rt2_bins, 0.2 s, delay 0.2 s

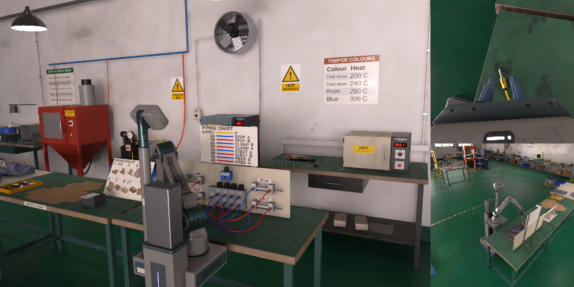R 320 508 879, -15 47 -87, 95 30 0, 33. Base. Camera -1289 -938 1625, 85 50 -16, 50 -86 -3

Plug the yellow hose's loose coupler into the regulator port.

0 128 128 127 128 128 128 178 128 128 128
